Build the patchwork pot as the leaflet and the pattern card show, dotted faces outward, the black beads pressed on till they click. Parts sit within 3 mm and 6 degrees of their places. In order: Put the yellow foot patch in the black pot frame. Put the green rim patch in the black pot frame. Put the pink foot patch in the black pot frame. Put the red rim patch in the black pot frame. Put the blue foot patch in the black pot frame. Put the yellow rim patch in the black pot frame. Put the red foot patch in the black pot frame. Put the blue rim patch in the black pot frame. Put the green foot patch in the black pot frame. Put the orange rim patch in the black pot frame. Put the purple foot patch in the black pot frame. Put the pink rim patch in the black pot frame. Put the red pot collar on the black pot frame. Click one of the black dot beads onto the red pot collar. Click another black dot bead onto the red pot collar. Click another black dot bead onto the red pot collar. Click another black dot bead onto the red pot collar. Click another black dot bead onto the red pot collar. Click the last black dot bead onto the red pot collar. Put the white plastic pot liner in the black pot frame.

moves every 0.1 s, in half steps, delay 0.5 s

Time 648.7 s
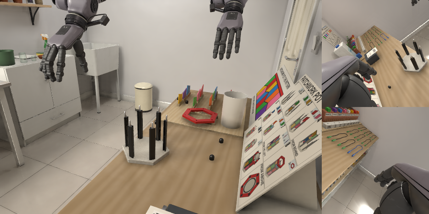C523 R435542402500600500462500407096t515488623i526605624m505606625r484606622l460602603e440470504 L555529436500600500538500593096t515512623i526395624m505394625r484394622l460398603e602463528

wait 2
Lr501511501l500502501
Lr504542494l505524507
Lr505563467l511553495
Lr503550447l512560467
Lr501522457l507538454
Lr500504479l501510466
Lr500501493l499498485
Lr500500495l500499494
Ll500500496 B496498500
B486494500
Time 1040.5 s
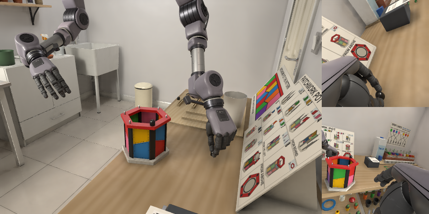C523 R418563422547589499544476413096t515488623i526605624m505606625r484606622l460602603e400506516 L547600390500600499470500595003t514466624i522440626m505456564r488458557l472461552e533499473

L500456500
L500446500
L500442500
L500440500500506500500
L500440500500512500500
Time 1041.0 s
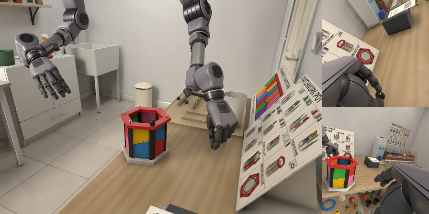C523 R418563422547589499544476413096t515488623i526605624m505606625r484606622l460602603e400506516 L547593390500600500470500595003t514466624i522440626m505456564r488458557l472461552e537496478

L500440498500518502500
L498442498500522502500
L486446501500524500500
L468452507500524500500t503493498
L453470508500524500500
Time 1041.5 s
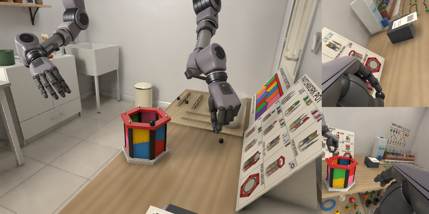C523 R418563422547588499544476413096t515488623i526605624m505606625r484606622l460602603e400506515 L547577390501600500473500596003t514466624i522440626m505456564r488458557l472461552e547489483

L445486511500524500500
L439496511500522502500
L439500511502522502500
L439502509502524500500
L440500507500524500500
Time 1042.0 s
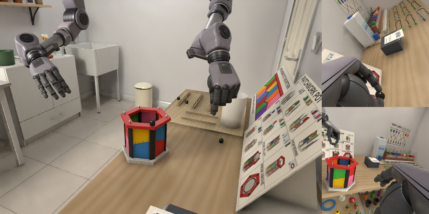C523 R418563422547588499544476413096t515488623i526605624m505606625r484606622l460602603e400506515 L542563391501600500493500600003t515466624i522440626m505456564r488458557l472461552e561477484

L441500509500524500500
L441500509500522502500
L445500509500520502500
L450498506500520500500
L460500505500516500500
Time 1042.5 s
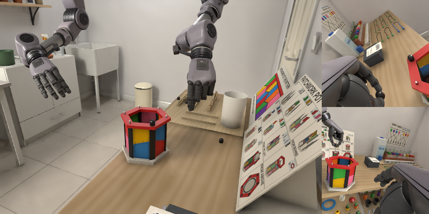C523 R418563422546589499544476413096t515488623i526605624m505606625r484606622l460602603e400506516 L525562394501600500515500599003t515466624i522440626m505456564r488458557l472461552e555482488

L472500504500512502500
L488500503
L496500500
hold
hold
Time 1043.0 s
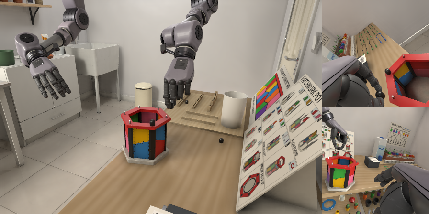C523 R418563422546589499544476413096t515488623i526605624m505606625r484606622l460602603e400506516 L511562396501600500535500594003t515466624i522440626m505456564r488458557l472461552e546488491

hold
L502506500500500498500
L502510502
L502510502498500498500
L502510502496500498500
L502512502
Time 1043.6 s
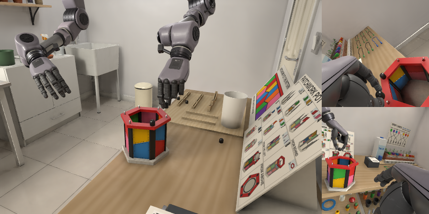C523 R418563422546589499544476413096t515488623i526605624m505606625r484606622l460602603e400506516 L508562396500600500538500592003t515466624i522440626m505456564r488458557l472461552e544490492

L502512502498500498500
L502510502
L500508502
L500506500t501494498
L500504500
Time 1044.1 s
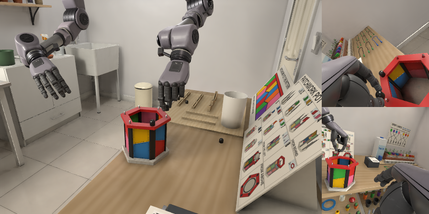C523 R418563422546589499544476413096t515488623i526605624m505606625r484606622l460602603e400506516 L508565397501600498538502592003t515466624i522440626m505456564r488458557l472461552e542491493

L500504500
L502506500
L502506500
L500504500
L498502500
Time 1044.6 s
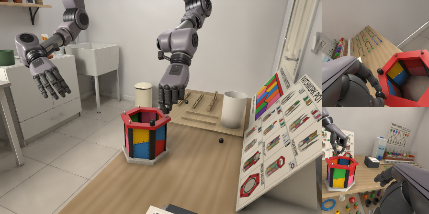C523 R418563422546589499544476413096t515488623i526605624m505606625r484606622l460602603e400506516 L509567397502600497538502592003t515466624i522440626m505456564r488458557l472461552e540492493

hold
L500500500
hold
hold
hold
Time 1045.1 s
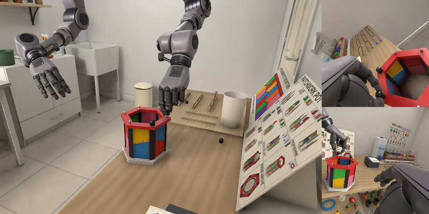C523 R418563422546589499544476413096t515488623i526605624m505606625r484606622l460602603e400506516 L509568397502600497538502592003t515466624i522440626m505456564r488458557l472461552e540492493

hold
L498500498
hold
L498500498
hold
L500502500
L498504500
hold
L500502500
L502504500
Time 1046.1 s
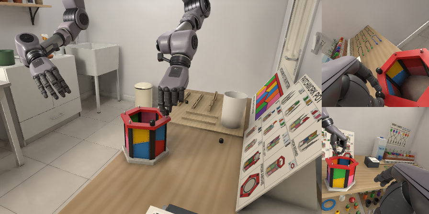C523 R418563422546589499544476413096t515488623i526605624m505606625r484606622l460602603e400506516 L508568397502600497538502592003t515466624i522440626m505456564r488458557l472461552e539493493

hold
L500502500
L500502500
L500504500
hold
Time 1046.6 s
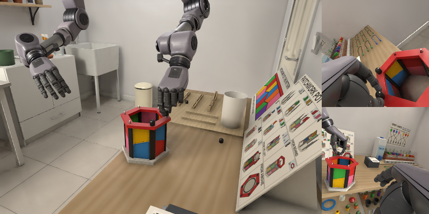C523 R418563422546589499544476413096t515488623i526605624m505606625r484606622l460602603e400506516 L508569397502600497538502592003t515466624i522440626m505456564r488458557l472461552e539493493

L500502500
L500502500i499508497
L500504500
hold
L500502500
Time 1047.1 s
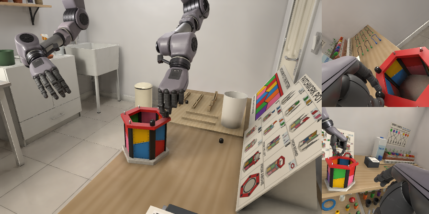C523 R418563422546589499544476413096t515488623i526605624m505606625r484606622l460602603e400506516 L508570397502600497538502592003t515466624i522440626m505456564r488458557l472461552e538493493

hold
L500504500
hold
L500502502
L500500500
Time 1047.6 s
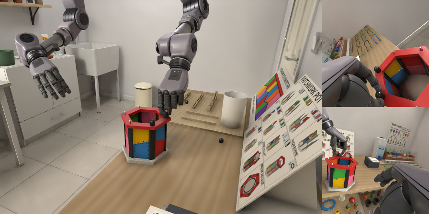C523 R418563422546589499544476413096t515488623i526605624m505606625r484606622l460602603e400506516 L508571396502600497538502592003t515466624i521441625m505456564r488458557l472461552e538494493

hold
hold
hold
hold
hold
L502500502
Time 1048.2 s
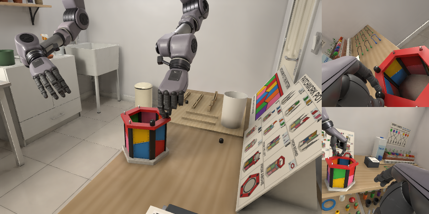C523 R418563422546589499544476413096t515488623i526605624m505606625r484606622l460602603e400506515 L508571396502600497538502592003t515466624i521442625m505456564r488458557l472461552e537494492

hold
L500498502
hold
hold
L500498500
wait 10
Lt501496499i499504499
Lt500499500i500501500
Lt500501500i500499500
hold
L502498500t500501500i500499500
Lt500501500
L500500500t500504500i500496500
Lt500506500i500493500m500501504r500501503l500501503
Li500495500m500500506r500501505l500501505
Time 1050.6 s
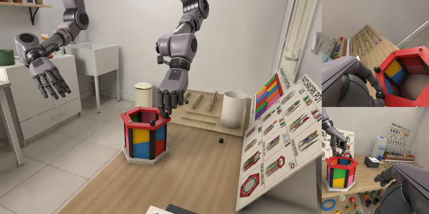C523 R418563422546589499544476413096t515488623i526605624m505606625r484606622l460602603e400506516 L508571397502600497538502592005t515468624i522440626m505456564r488458557l472461552e538493493

Lm500501507r500502506
Lm500500506r500501505l500501504
hold
Lr500500502l500500502
Ll500500501
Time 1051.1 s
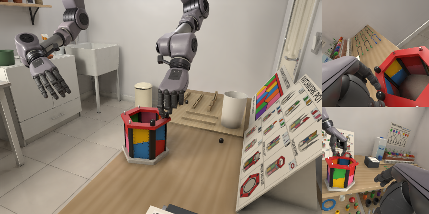C523 R418563422546589499544476413096t515488623i526605624m505606625r484606622l460602603e400506516 L508570397502600497538502592012t514472624i522434626m505457566r488459559l473461554e538493493

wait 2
L500486500
L500474498m500500501
L500470500
L502472502500496500500
L519476508500488500500
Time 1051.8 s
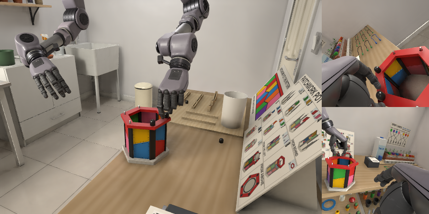C523 R418563422546589499544476413096t515488623i526605624m505606625r484606622l460602603e400506516 L508570397502600497538502592014t514474624i522433626m505457574r489460566l473462559e538493493

L535480513500480502500
L548488518500474502500
L556496521500472500500
L558500523502470500500
L556500521502470500500
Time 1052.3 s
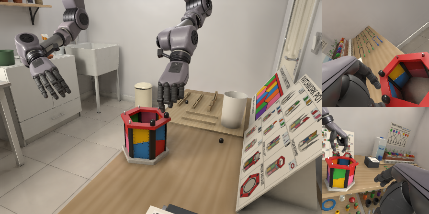C523 R418563422547589499544476413096t515488623i526605624m505606625r484606622l460602603e400506516 L508565397502600497537502593014t514474624i522433626m505457574r489460566l473463559e541491493

L558502521500470500500
L558504521500470502500
L560504523500468502500
L560504523500468500500
L560502525500470500500
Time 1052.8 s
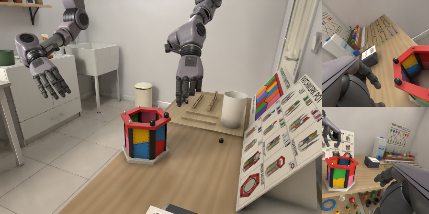C523 R418563422547588499544476413096t515488623i526605624m505606625r484606622l460602603e400506515 L523561402501600499511501599014t514474624i522433626m505457575r489460566l473463559e554480497

L558500523500470500500
L560502523500470500500
L558506523500470502500
L556512523500470502500
L552518520500470500500
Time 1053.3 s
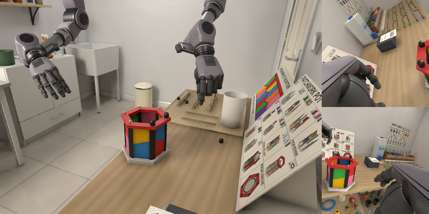C523 R418563422547589499544476413096t515488623i526605624m505606625r484606622l460602603e400506516 L539562408501600499482501598014t514474624i522433626m505457575r489460566l473463559e562470497

L539536515502476500500
L525552510500482500500
L513560507
L506562503
L502562500
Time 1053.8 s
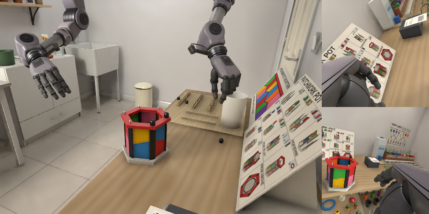C523 R418563422547588499544476413096t515488623i526605624m505606625r484606622l460602603e400506516 L554564414500600499458500591014t514474624i522433626m505457575r489460566l473463559e567464496

L500560500
L500556500
L500550498
L500538498
L500526500
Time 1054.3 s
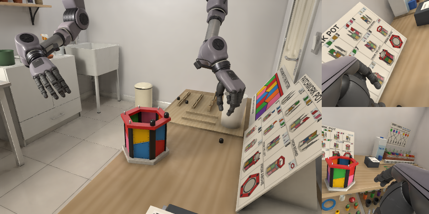C523 R418563422546589498544476413096t515488623i526605624m505606625r484606622l460602603e400506516 L560579417500600500446500584014t514474624i522433626m505457575r489460566l473463559e555479498

L500514500
L500504500
hold
hold
L500502500
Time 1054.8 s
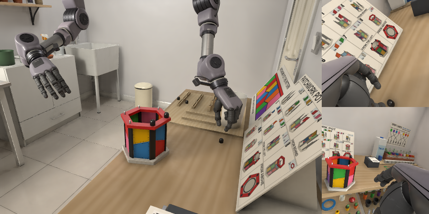C523 R418563422546589498544476413096t515488623i526605624m505606625r484606622l460602603e400506516 L560592416500600500446500584014t514474624i522433626m505457575r489460566l473463559e548486494

L500506498
L502510498502500500500
L502512498
L502510498
L502510500
L502510500
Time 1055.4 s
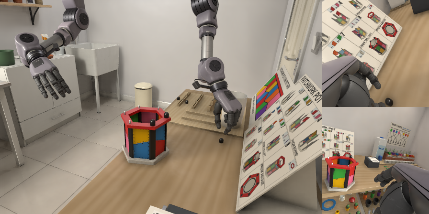C523 R418563422546589499544476413096t515488623i526605624m505606625r484606622l460602603e400506516 L560594416500600500446500584014t514474624i522433626m505457575r489460566l473463559e546488493

L502510500
L502510500
L502512502
L500512502
L500510500
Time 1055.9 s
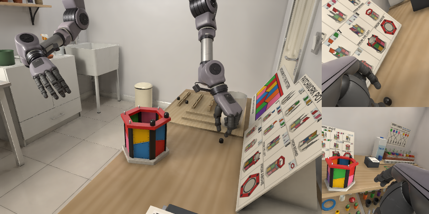C523 R418563422546589499544476413096t515488623i526605624m505606625r484606622l460602603e400506516 L561597416500600500446500584014t514474624i522433626m505457575r489460566l473463559e544490491

L500508500
L500508500
L498510500
L498510500
L500508500
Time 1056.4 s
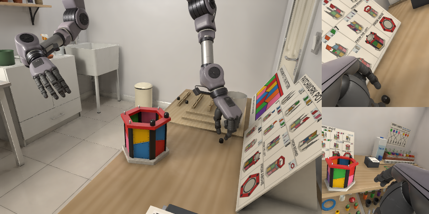C523 R418563422546589499544476413096t515488623i526605624m505606625r484606622l460602603e400506516 L561600416500600500446500584014t514474624i522433626m505457575r489460566l473463559e543491489

L502508502
L500508502
L500510500
L500508500
L500504498
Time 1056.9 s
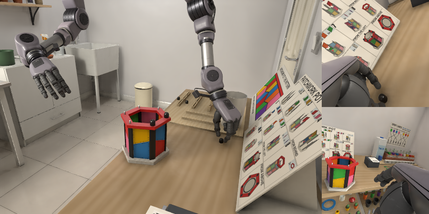C523 R418563422546589499544476413096t515488623i526605624m505606625r484606622l460602603e400506516 L561602416500600500446500584014t514474624i522433626m505457575r489460566l473463559e542492488

L500504500
L500504500
hold
hold
hold
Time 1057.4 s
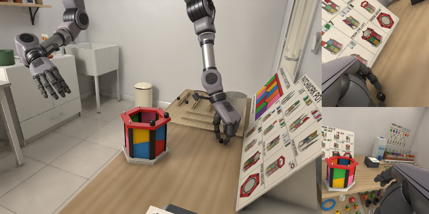C523 R418563422546589499544476413096t515488623i526605624m505606625r484606622l460602603e400506516 L561605416500600500446500584014t514474624i522433626m505457575r489460566l473463559e541493485

Lt501496500i500504500
Lt501495500i500505500
Li499506500
Lt500496500i500506500
Lt500496500i500506500
Lt500496500i500506500
Lt500498499i500504498
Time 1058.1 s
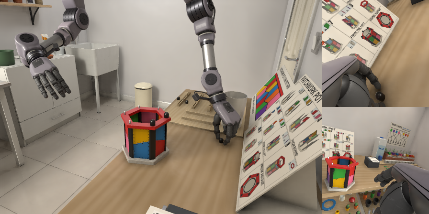C523 R418563422546589499544476413096t515488623i526605624m505606625r484606622l460602603e400506516 L561605416500600500446500584011t515472624i522435626m505457575r489460566l473463559e541493485

Lt501494498i500507497m500500497r500499498l500500498
Lt501493498r500500497
Lt501491498i499507498m500500497r500500497l500500497
Lt501492498m500500497r500500497
Lm500500497r500500497l500500498
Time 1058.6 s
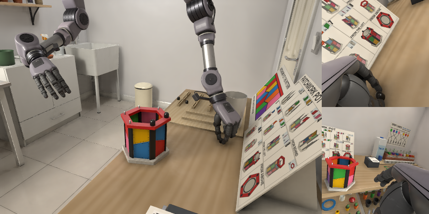C523 R418563422546589499544476413096t515488623i526605624m505606625r484606622l460602603e400506516 L561605416500600500446500584004t515468625i521442627m505457575r489460566l473463559e541493485

Lt502493498m500500497r500500497l500500498
hold
Li499508497m500500497r500499498l500499498
L500498500
L500494500
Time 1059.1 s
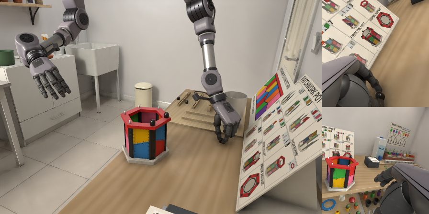C523 R418563422546589499544476413096t515488623i526605624m505606625r484606622l460602603e400506516 L561605416500600500446500584003t514467624i521442626m505456571r489460562l473463556e541493485

L500488500m500499498r500499499l500499499
L500482500
L500478500
L500476500
L500476500
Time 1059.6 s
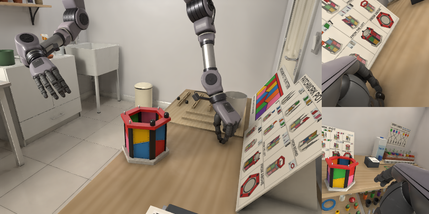C523 R418563422546589499544476413096t515488623i526605624m505606625r484606622l460602603e400506516 L561605416500600500446500584003t514467624i521443626m505456566r488459558l473462553e541493485

L500476500
L500476498
L500476498
L500470498
L500460500
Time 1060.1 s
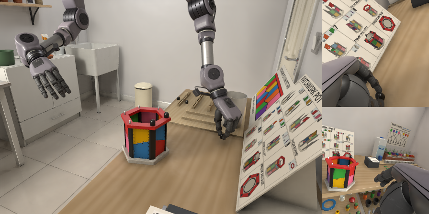C523 R418563422547589499544476413096t515488623i526605624m505606625r484606622l460602603e400506516 L561600416500600500446499584003t514467624i521443626m505455564r488458558l472461552e543491489

L500452502
L500444502
L500440502
L500440500
L500440498
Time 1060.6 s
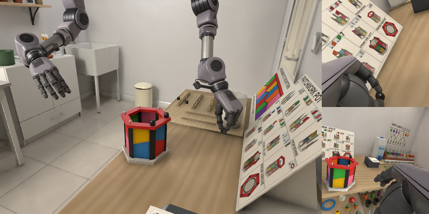C523 R418563422547589499544476413096t515488623i526605624m505606625r484606622l460602603e400506515 L561593416500600500446500584003t514467624i521443626m505455564r488458558l472461552e547487493

L500440496
L492444495500504500500
L477448490500510500500
L462462483500516500500t503493498
L452478480500518500500
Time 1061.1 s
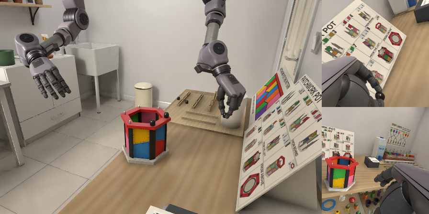C523 R418563422547588499544476413096t515488623i526605624m505606625r484606622l460602603e400506515 L561577417500600500446500584003t514467624i521443626m505455564r488458558l472461552e558476497

L446492477500518500500
L440498477500520502500
L442500477500520502500
L444502477500520500500
L442502477500520500500
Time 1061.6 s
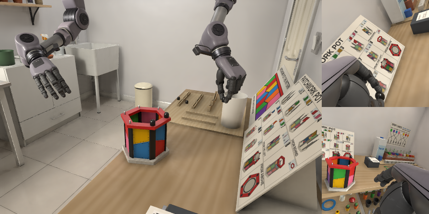C523 R418563422547589498544476413096t515488623i526605624m505606625r484606622l460602603e400506515 L555563414500600500453500588004t515467624i521443626m505455564r488458558l472461552e567464495

L444500479500520500500
L446500477500520500500
L446502479500518500500
L444502479500518500500
L444500479500518502500
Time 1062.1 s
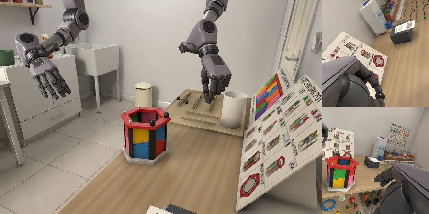C523 R418563422546589498544476413096t515488623i526605624m505606625r484606622l460602603e400506516 L539562407500600501470500596004t515468624i521443626m505455564r488458558l472461552e558475497

L444500477500520502500
L446500477500520500500
L444500477500520500500
L444500477500518500500
L444500477500518500500
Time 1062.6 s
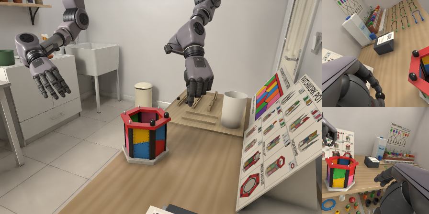C523 R418563422546589498544476413096t515488623i526605624m505606625r484606622l460602603e400506516 L526563402501600501486499599004t515468624i521443626m505455564r488458558l472461552e549484497

L442500479500520500500
L442500481500520500500
L442502479500518502500
L442502477500518502500
L442500477500520500500
